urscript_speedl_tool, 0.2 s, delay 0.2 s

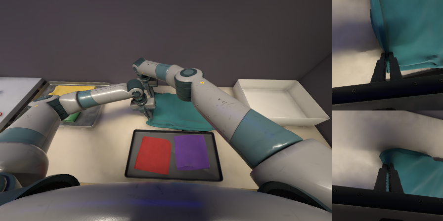R -94 653 564, 17 99 0, 99 -17 -3, 6. L -98 652 392, 17 99 0, 98 -17 -4, 9. Base. Camera 672, 0 82 57, 100 0 0

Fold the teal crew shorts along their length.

speedl(in_tool([-0.007, 0.066, -0.089, 0.23, 0.00, 0.00]), a=5) # right
rq_move(246) # right
speedl(in_tool([-0.002, 0.061, -0.081, 0.23, 0.03, 0.00]), a=5) # left
rq_move(244) # left
set_base([0.000, 0.000, 0.00])
